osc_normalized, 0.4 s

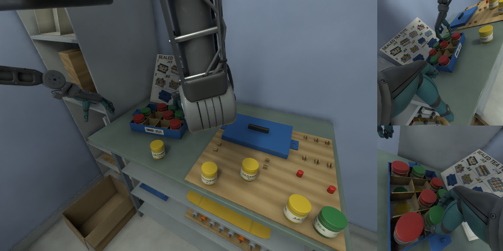R 447 -104 79, -1 3 -100, 75 66 1, 47, tips 15 13 125, 24 76 125, 7 75 125, -10 43 56. L 303 246 114, 0 0 -100, -71 71 0, 96, tips 15 12 123, 21 -106 124, 4 -106 125, -13 -107 122. Base. Camera -242 -350 532, 77 23 -59, 26 -97 -5

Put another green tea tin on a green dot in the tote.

[-0.003, 0.000, -0.055, 0.000, 0.000, 0.000, 0.31, -0.007, 0.005, -0.003, 0.000, 0.000, 0.000, -0.006, 0.000, 0.005, 0.000, 0.000, 0.000, 0.000, 0.000, 0.000, 0.000, 0.000, 0.000, -1.00, 0.000, 0.000, 0.000, 0.000, 0.000, 0.000, 0.000, 0.000, 0.000, 0.000, 0.000, 0.000, 0.000, 0.000, 0.000]
